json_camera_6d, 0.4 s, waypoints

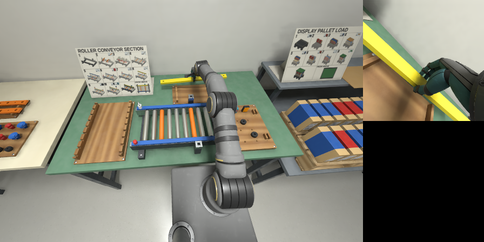R 81 -287 890, -1 43 90, -8 -90 43, 26, tips 12 20 106, 20 59 105, 3 59 104. Base. Camera 1465, 0 -57 -82
{"arm": {"position": [0.081, -0.287, 0.890], "rotation": [-0.997, 0.068, -0.040, -0.079, -0.899, 0.431], "gripper": 0.026, "thumb": [0.012, 0.020, 0.106], "index": [0.020, 0.059, 0.105], "middle": [0.003, 0.059, 0.104]}, "base": [0.000, 0.000, 0.000]}

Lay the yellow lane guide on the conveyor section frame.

{"arm": {"position": [0.046, -0.245, 0.822], "rotation": [-0.998, 0.059, -0.035, -0.069, -0.892, 0.446], "gripper": 0.011, "thumb": [0.012, 0.031, 0.104], "index": [0.019, 0.054, 0.104], "middle": [0.003, 0.055, 0.102]}, "base": [0.000, 0.000, 0.000]}
